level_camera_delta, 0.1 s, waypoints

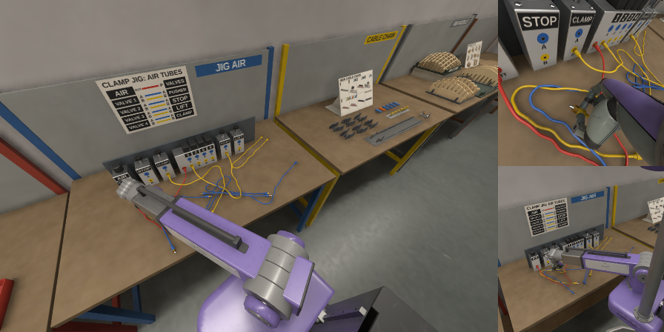R -477 776 479, -33 94 -11, 51 28 82, 0, tips 17 36 104, 19 58 104, 7 32 69, -8 29 64, -17 31 56. Base. Camera 838, 0 73 68, 100 0 0

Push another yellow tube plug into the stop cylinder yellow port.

R489508522499529500500t503516489i503486490m500500501r500500499l501500501 B500500500
